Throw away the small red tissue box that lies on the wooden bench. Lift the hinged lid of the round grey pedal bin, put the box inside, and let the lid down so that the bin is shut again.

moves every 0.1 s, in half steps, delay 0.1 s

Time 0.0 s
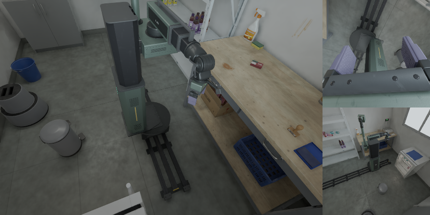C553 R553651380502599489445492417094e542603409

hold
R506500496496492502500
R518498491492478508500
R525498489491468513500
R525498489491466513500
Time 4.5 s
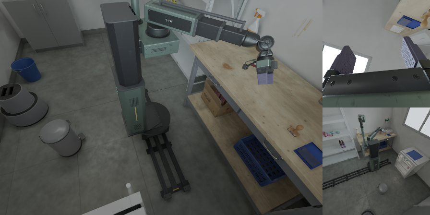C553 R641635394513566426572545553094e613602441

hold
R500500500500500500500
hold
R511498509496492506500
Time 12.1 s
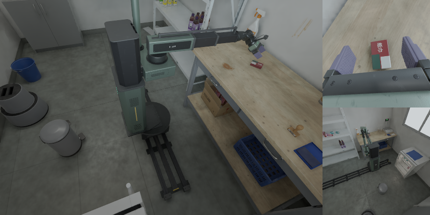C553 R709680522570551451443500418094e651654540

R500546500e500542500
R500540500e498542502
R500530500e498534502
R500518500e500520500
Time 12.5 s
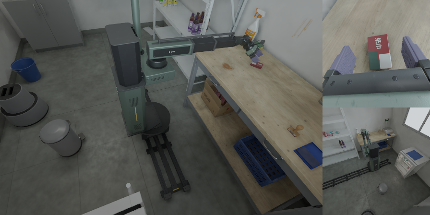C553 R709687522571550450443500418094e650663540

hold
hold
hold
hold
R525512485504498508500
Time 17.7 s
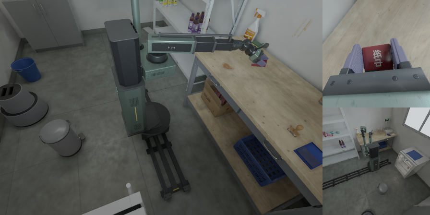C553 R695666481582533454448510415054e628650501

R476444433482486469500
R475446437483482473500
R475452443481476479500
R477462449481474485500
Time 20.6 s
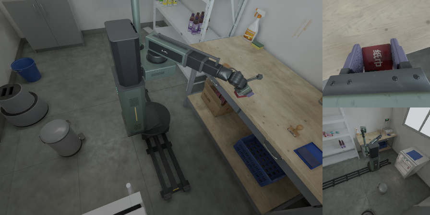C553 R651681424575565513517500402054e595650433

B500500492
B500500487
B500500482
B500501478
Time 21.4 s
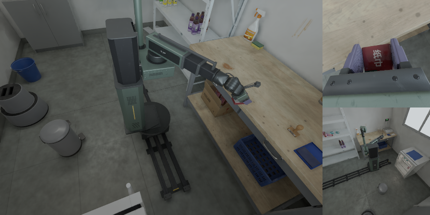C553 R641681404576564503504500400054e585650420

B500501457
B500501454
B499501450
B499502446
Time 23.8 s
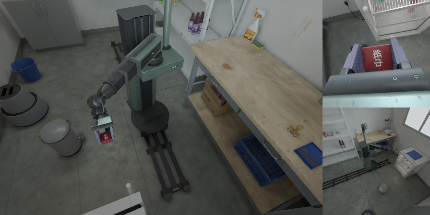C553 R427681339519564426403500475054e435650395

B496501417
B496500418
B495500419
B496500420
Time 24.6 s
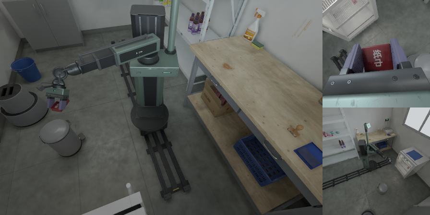C553 R359681386484564425402500520054e387650435

B497499431
B497499434
B498499438
B499499441
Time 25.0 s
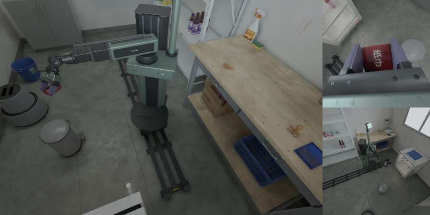C553 R334681419468564431409500542054e374650458

B498499444
B498499447
B499499451
B500499455
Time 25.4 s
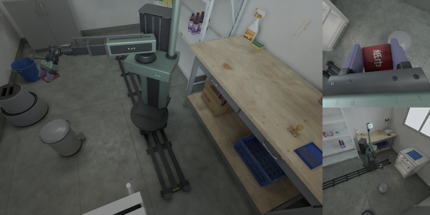C553 R322681442458564436416500554054e367650478

B499499459
B499500463
B500499466
B500499471
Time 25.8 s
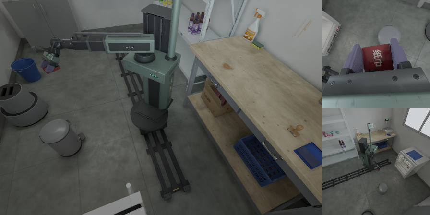C553 R315681462451564441423500564054e364650492

B499500475
B499500479
B500500484
B500500489
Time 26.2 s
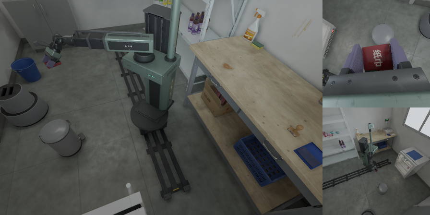C553 R312681474447564445428500569054e363650501

B500500493
hold
hold
hold
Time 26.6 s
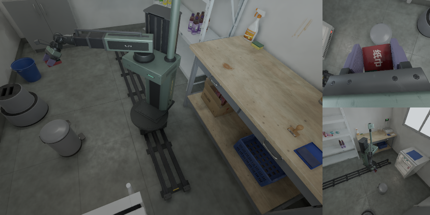C553 R312681476447564445428500570054e363650502

hold
hold
R500504500
R500510500
R500516500e500516500
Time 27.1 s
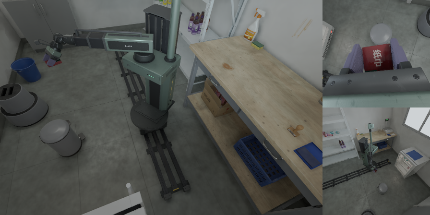C553 R312682476447564445428500570054e363651502

R500522500e500522500
R500528500e500528500
R500536500e500536500
R500542500e500540500
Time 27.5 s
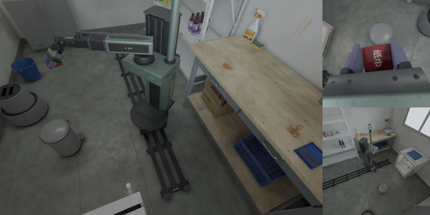C553 R312687476446564445428500570054e363657502

R500546500e500542500
R500550500e498542498
R500558500e496542496
R500554500e498542498
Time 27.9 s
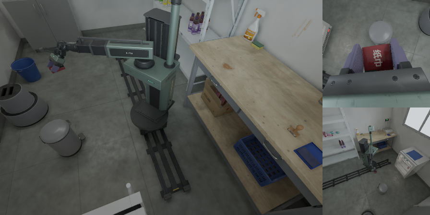C553 R312698476447565446428500570054e362667502

R500552500e498542500
R500550500e500542500
R500552500e500542500
R500550500e500542500
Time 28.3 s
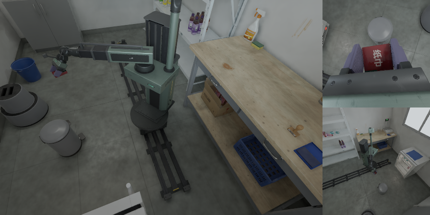C553 R312708476447566446428500570054e362677502

R500550500e500542500
R500550500e500542500
R500550500e500542500
R500550500e500542500
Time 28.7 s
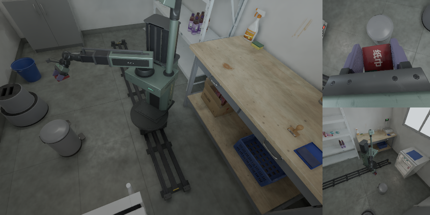C553 R312719476447566446428500570054e362687502

R500552500e500542500
R500552500e500542500
R500552500e500542500
R500550500e500542500
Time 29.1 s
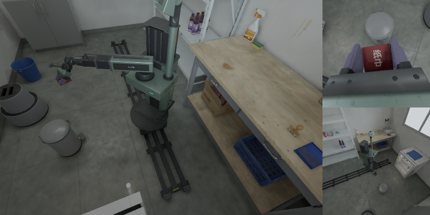C553 R312729476447566446428500570054e362697502

R500550500e500542500
R500550502e500542500
R500552502e500542500
R500552500e500542498
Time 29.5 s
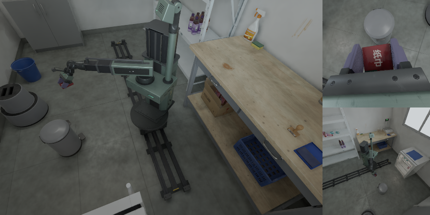C553 R312739476447566446428500570054e362707502

R500552498e500542498
R500552500e500542500
R500550500e500542500
R500550500e500542500
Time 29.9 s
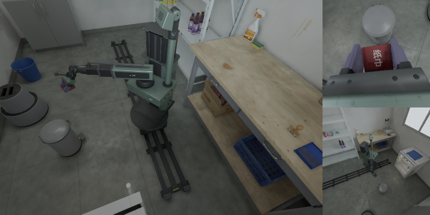C553 R312748476447566446428500570054e362717502

R500552500e500542500
R500550500e500542500
R500550500e500542500
R500552500e500542500
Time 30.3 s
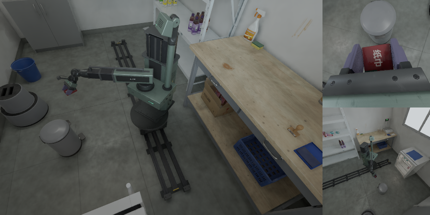C553 R312759476447566446428500570054e362727502

R500550500e500542500
R500550500e500542500
R500550500e500542500
R500550500e500542500
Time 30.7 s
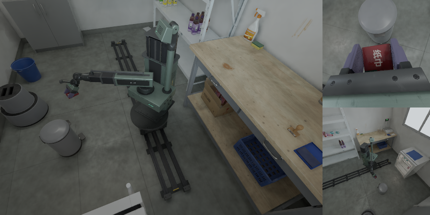C553 R312768476447566446428500570054e362737502

R500548500e500542500
R500544500e502542502
R500538500e504542504
R500528502e502532502
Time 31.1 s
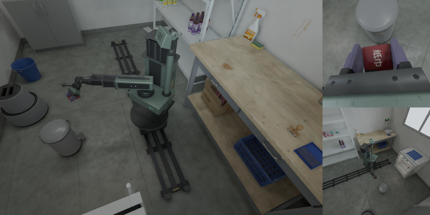C553 R312777476447565446428500570054e363747502

R500520502e502520502
R502512500e500512500
hold
hold
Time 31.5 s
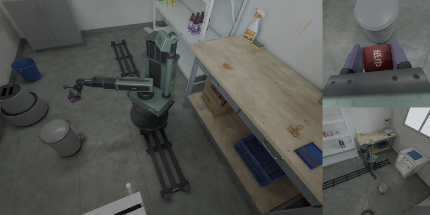C553 R312781476446564445428500570054e363750502

hold
R500504500
R500512500e500512500
R500522500e500522500
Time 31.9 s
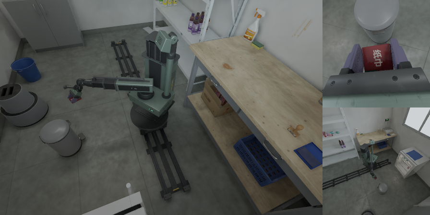C553 R312782476447564445428500570054e363751502

R500532500e500532500
R500540500e498538500
R498548500e498542498
R500556500e496544496
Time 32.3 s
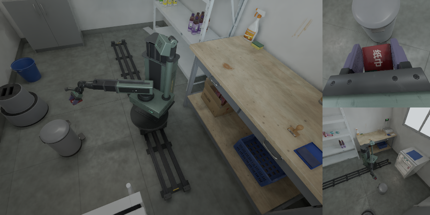C553 R312791476447565446428500570054e363759502

R500554500e498544498
R500552500e498542498
R500552500e498542498
R500550500e500542500
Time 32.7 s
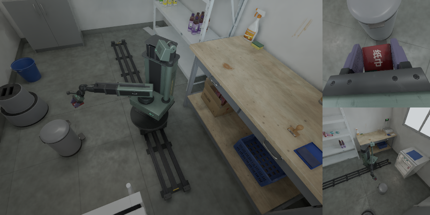C553 R312801476447566446428500570054e362769502

R500550500e500542500
R500550500e500542500
R500550500e500542500
R500552500e498542500
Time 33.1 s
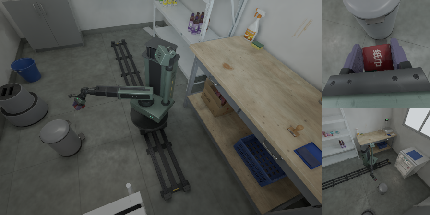C553 R312813476447566446428500570054e362779502

R500552500e498542500
R500550500e500542500
R500552500e500542500
R500552500e500542500
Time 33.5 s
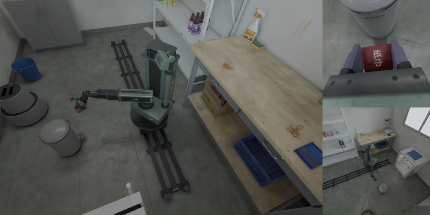C553 R312821476447566446428500570054e362789502

R500550500e500542500
R500550500e500542500
R500552500e500542500
R500550500e500542500
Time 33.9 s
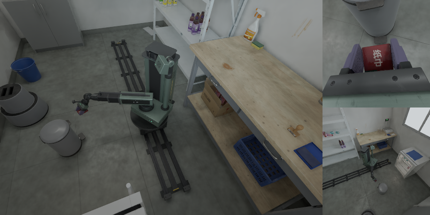C553 R312831476447566446428500570054e362799502

R500546500e502542502
R500538500e504542504
R500526500e502530502
R500512502e502512502
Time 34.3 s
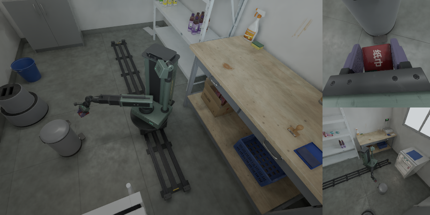C553 R312839476446564445428500570054e363808502

hold
hold
hold
hold
R476518469509500489500
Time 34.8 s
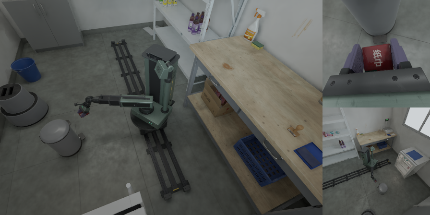C553 R312840476447564445428500570054e363808502

R453534438519500481500
R444530427519500483500
R444520429511500487500
R449508439506500494500
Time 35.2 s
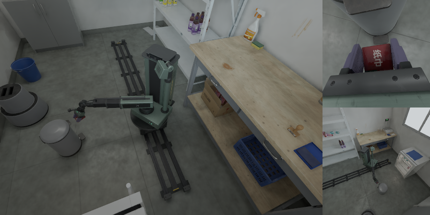C553 R300846461455577454428500570054e347808487

R455500452500500500500
R473492473496500506500
R487486489493500510500
R496480494487500513500
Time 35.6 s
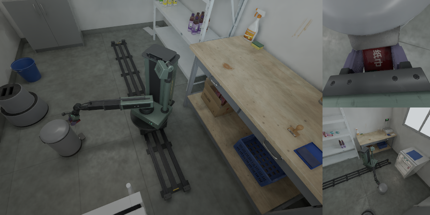C553 R294844454452573452429499570054e341808481

R496476496485500513500
R498472498485500515500
R498468498483500519500
R494460494479500521500
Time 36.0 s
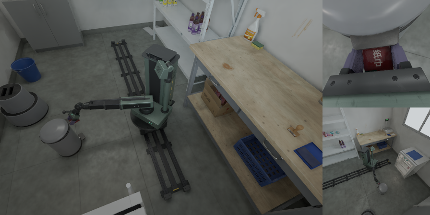C553 R293839454445562444429500570054e345808484

R491454488477498523500
R487450485475498523500
R485446485475500523500
R485444487475500525500
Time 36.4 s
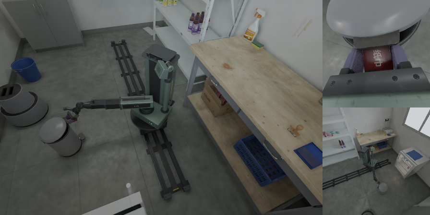C553 R290828451436541435428500570054e346808485

R485440487473500527500
R483438485473500527500
R479436481473500527500
R473434473471500528500
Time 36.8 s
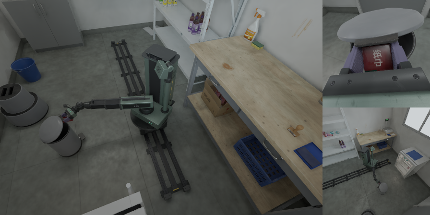C553 R286814446431511429428499570054e345808485

R468434468471500528500
R470434466471500528500
R470434466473498527500
R462440460475498525500
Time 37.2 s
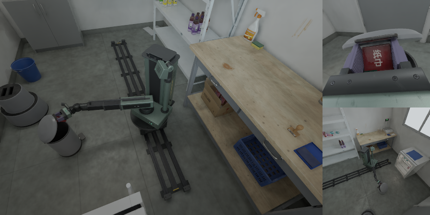C553 R280802440431487429428499570054e338808478

R453448452477500521500
R443470439487500513500
R436492431
R434502431502500500500
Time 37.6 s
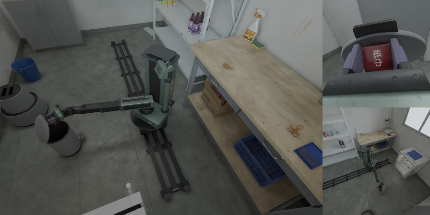C553 R268795427433473431428500570054e325808466

R437508437504500496500
R445516443506500494500
R451522451510500491500
R460526458511500489500
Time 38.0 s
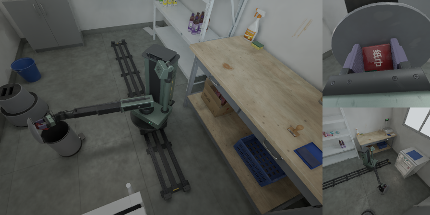C553 R255798415432479430428499570054e312808455

R468526468509500489500
R483516483506500494500
hold
hold
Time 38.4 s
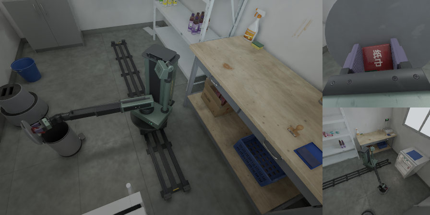C553 R251801410431486429428500570054e308808452

R500500500500500500500
R502504502502502498500
R510518503508512492500
R518532507511524485500
R523530515511532485500
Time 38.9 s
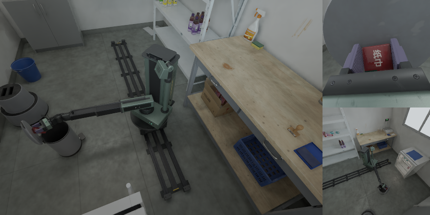C553 R252804411426491433433500574054e314808450

R519522523507534490500
R514514527506536494500
R508508528504536496500
R501506524502528498500
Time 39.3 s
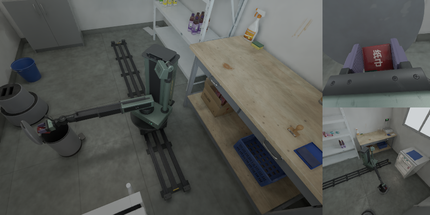C553 R256808417410500457457500590054e323808446

R497500516500520500500
R497496512498516502500
R497498512500514500500
R497502512500512498500
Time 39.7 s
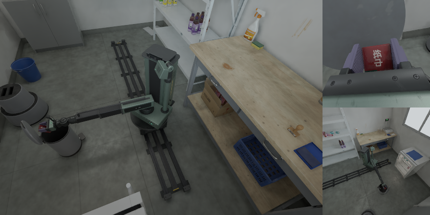C553 R255808420405500469469500595054e325808444

R495506514500516496500
R491512521500526492500
R491522525499530486500
R493536522501528478500
